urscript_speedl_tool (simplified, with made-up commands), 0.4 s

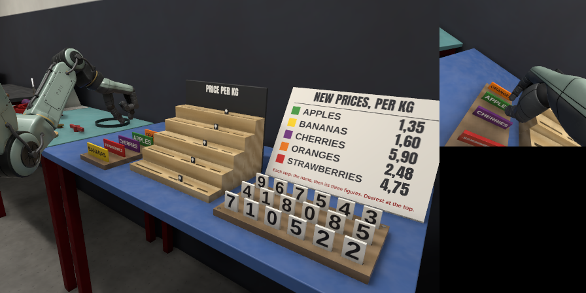R -334 229 1017, 18 97 19, 66 -26 70, 5, tips 19 39 149, 21 74 150, 8 52 89, -13 48 80. Base. Camera 369, 1 31 95, 100 -2 0

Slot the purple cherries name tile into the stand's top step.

speedl(in_tool([0.001, -0.023, 0.089, 0.00, 0.00, 0.00]), a=5)
rq_move(242)
set_thumb([0.000, 0.000, 0.000])
set_index([0.000, 0.000, 0.000])
set_middle([0.000, 0.000, 0.000])
set_ring([0.000, 0.000, 0.000])
set_base([0.000, 0.000, 0.000])
